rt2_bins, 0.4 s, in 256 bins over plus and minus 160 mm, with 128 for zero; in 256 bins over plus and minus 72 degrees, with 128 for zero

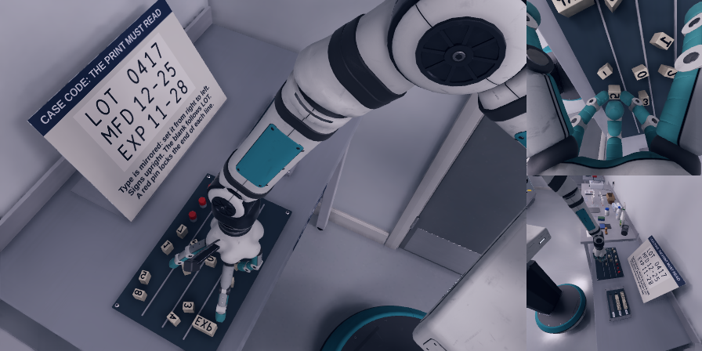R 475 277 43, 0 8 -100, 62 -78 -7, 88, tips 0 -119 127, 112 -36 129, 11 13 147, 13 -17 94, -15 -6 147. Base. Camera 194 454 849, 41 -37 -83, -66 -75 0

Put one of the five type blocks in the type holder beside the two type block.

0 148 101 151 128 128 133 137 128 128 128 128 128 128 128 128 128 128 128 128 128 128 128 128 128 128
